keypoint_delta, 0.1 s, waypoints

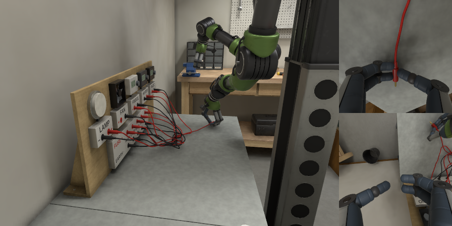R 152 180 1300, -20 98 3, -18 0 -98, 20, tips 0 -19 130, 12 18 131, -12 18 131. L 209 438 1078, 2 100 5, -59 -3 81, 5, tips 0 11 128, 12 -10 130, -12 -10 130. Base. Camera 1252, -1 33 95, 100 2 0

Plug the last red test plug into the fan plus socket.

R500500499500499497501500505t500500500i500500499m500500500 L486467414509501484514498503t500491495i500506496m500508496 B500500500
